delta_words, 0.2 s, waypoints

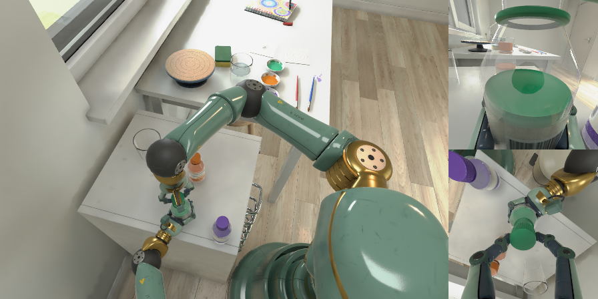R -83 546 227, 0 100 0, -91 0 -40, 24, tips 0 -17 97, 0 17 96. L -67 631 254, 49 -1 87, 87 -1 -49, 0, tips 0 9 91, 0 -1 91. Camera 701, 4 83 55, 100 -4 0

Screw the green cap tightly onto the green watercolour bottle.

R down 3 tipaway 0 close 15t500519492i500475487 L up 1 tipaway 0t500478483i500527480
